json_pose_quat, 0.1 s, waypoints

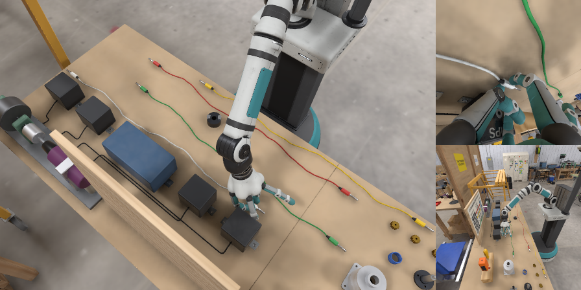R 679 291 17, 5 40 -92, 12 91 40, 109, tips 0 28 100, 15 -4 147, 69 95 129, -25 33 147, -15 -5 147. Base. Camera 1014 408 1008, -38 -29 -88, -63 78 1
{"arm": {"position": [0.679, 0.291, 0.017], "rotation": [0.014, 0.066, 0.977, 0.203], "gripper": 0.109, "thumb": [0.000, 0.028, 0.100], "index": [0.015, -0.004, 0.147], "middle": [0.069, 0.095, 0.129], "ring": [-0.025, 0.033, 0.147], "little": [-0.015, -0.005, 0.147]}, "base": [0.000, 0.000, 0.000]}

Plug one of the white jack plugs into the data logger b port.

{"arm": {"position": [0.679, 0.291, 0.014], "rotation": [0.012, 0.059, 0.977, 0.205], "gripper": 0.111, "index": [0.004, -0.002, 0.141], "ring": [-0.027, 0.036, 0.147], "little": [-0.004, -0.002, 0.141]}}
